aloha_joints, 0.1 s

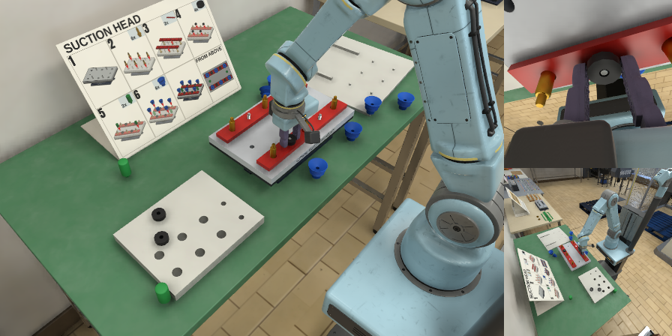R joints -5 22 -4 127 -7 36 -3, 447 15 106, 0 0 -100, -10 -99 0, 28. Torso joints 529. Base. Camera 31 583 769, 46 -50 -73, -74 -67 0
[-0.093, 0.376, -0.064, 2.216, -0.123, 0.636, -0.060, 0.40, 0.529, 0.000, 0.000, 0.000]

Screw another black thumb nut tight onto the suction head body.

[-0.183, 0.398, -0.189, 2.189, -0.027, 0.661, 0.303, 0.00, 0.529, 0.000, 0.000, 0.000]
